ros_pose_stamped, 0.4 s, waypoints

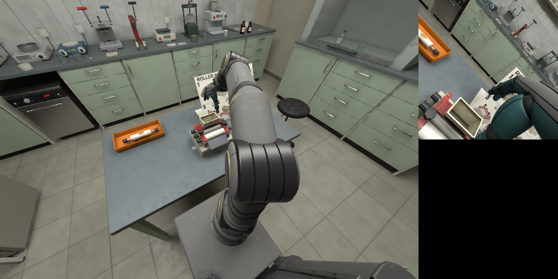R 436 -131 287, 0 0 -100, 100 -1 0, 81, tips 13 -10 103, 18 89 104, 3 89 105. Base. Head -29 50. Camera 7 121 643, 56 -32 -76, -49 -87 0
pose: {position: {x: 0.4360, y: -0.1308, z: 0.2872}, orientation: {x: 0.710, y: 0.705, z: -0.001, w: 0.000}}
gripper: {position: 0.0806}
thumb: {thumb_x: 0.0128, thumb_y: -0.0102, thumb_z: 0.1033}
index: {index_x: 0.0179, index_y: 0.0894, index_z: 0.1041}
middle: {middle_x: 0.0031, middle_y: 0.0894, middle_z: 0.1052}
base: {forward: 0.0000, left: 0.0000, turn_left: 0.000}
head: {pan: -0.511, tilt: 0.869}

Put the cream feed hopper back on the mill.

finished: true
